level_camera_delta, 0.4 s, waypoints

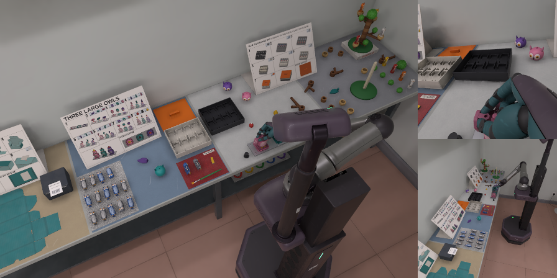R 188 1437 1033, -70 67 -22, -36 -7 93, 0, tips 15 36 124, 16 57 126, 7 44 68, -10 42 60, -22 40 55. Base. Camera 1526, -4 81 58, 100 5 0

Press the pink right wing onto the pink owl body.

R500502500500500500501t501506498i501494498m500500500r500500499l500500500 B500500500
